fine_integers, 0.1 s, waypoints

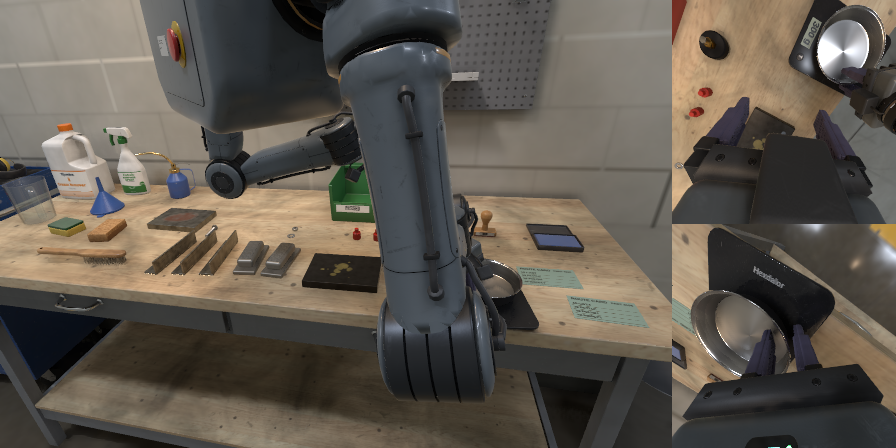R 350 -136 44, 32 -1 -95, -95 6 -32, 28. L 344 37 173, 26 -15 -95, -41 -91 4, 94. Base. Camera -197 -545 534, 47 77 -44, 84 -54 -5
35040,-13616,4423,-19800,21093,-3317,2802,34379,3668,17272,29485,-6214,4359,9400,0,0,0

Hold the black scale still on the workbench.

34534,-13616,5859,-19779,21176,-3461,2802,34380,3669,17279,29485,-6215,4359,9400,21,21,3
